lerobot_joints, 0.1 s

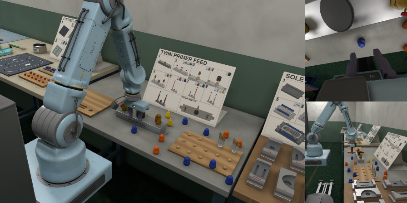R joints -2 27 -4 133 0 22 -12, 423 -7 78, 0 0 -100, -1 -100 0, 38. Torso joints 507. Base. Camera -341 -562 662, 76 45 -47, 54 -84 7
{"j1.pos": -2.5, "j2.pos": 27.1, "j3.pos": -4.3, "j4.pos": 133.5, "j5.pos": 0.1, "j6.pos": 22.4, "j7.pos": -11.7, "grip.pos": 53, "t1.pos": 507.0, "forward.pos": 0.0, "left.pos": 0.0, "turn_left.pos": 0.0}

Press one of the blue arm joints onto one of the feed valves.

{"j1.pos": -2.3, "j2.pos": 28.0, "j3.pos": -4.1, "j4.pos": 133.7, "j5.pos": 0.7, "j6.pos": 21.1, "j7.pos": -11.5, "grip.pos": 53, "t1.pos": 507.0, "forward.pos": 0.0, "left.pos": -0.1, "turn_left.pos": 0.0}
